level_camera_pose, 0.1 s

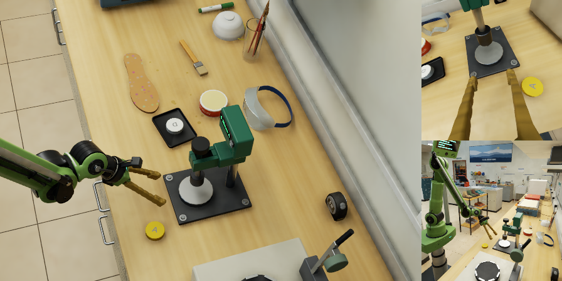R -41 1436 884, 67 73 15, 22 0 -98, 72. Camera 1500, 6 80 59, 100 -8 0
R490859471567573515522500402072

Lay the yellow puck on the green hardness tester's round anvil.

R488860458567573514521500402072
